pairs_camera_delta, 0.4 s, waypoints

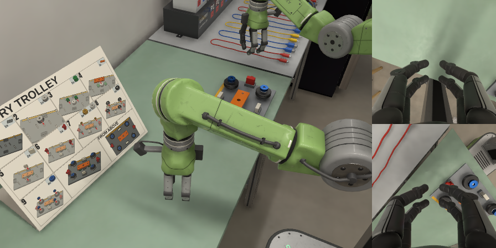R 233 -271 1225, -1 72 69, 34 65 -68, 21, tips 18 -18 147, 18 19 147, -18 18 147, -18 -19 147. L -16 141 780, -1 72 69, 7 -69 72, 20, tips 18 18 147, 18 -18 147, -18 -18 147, -18 18 147. Base. Camera 785, 0 -72 -69

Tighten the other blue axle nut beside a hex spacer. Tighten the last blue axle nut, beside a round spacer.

R: position x=+0 y=+0 z=+0 grip=+1 thumb thumb_x=+0 thumb_y=+0 thumb_z=+0 index index_x=+0 index_y=+0 index_z=+0 middle middle_x=+0 middle_y=+0 middle_z=+0 ring ring_x=+0 ring_y=+0 ring_z=+0 | L: position x=-1 y=+0 z=+1 rotation rx=+0.0 ry=+0.0 rz=+0.1 grip=+1 thumb thumb_x=+0 thumb_y=+1 thumb_z=+0 index index_x=+0 index_y=+0 index_z=+0 middle middle_x=+0 middle_y=+0 middle_z=+1 ring ring_x=+0 ring_y=+0 ring_z=+0
